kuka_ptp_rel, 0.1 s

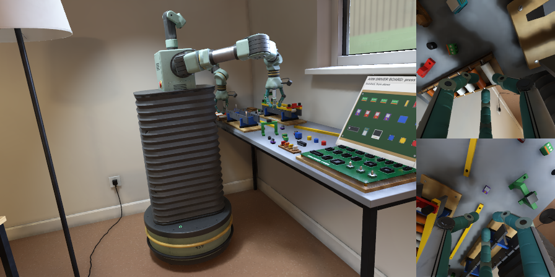R joints 101 45 -109 102 -113 92 29, 500 -245 860, 1 0 -100, -100 1 -1, 30, tips 0 -23 147, 20 12 147, -20 12 147. L joints 95 42 -117 133 -134 98 -27, 353 225 790, 1 19 -98, 0 -98 -19, 29, tips 0 23 147, 20 -11 146, -20 -11 146. Torso joints 289. Base. Camera -241 -1632 1093, 24 94 -24, 96 -27 -10

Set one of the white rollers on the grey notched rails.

R: GRIP(29.9)
L: PTP_REL {A1 -0.96, A2 0.05, A3 -0.29, A4 -0.56, A5 -0.63, A6 -0.71, A7 0.05}
L: GRIP(29.2)
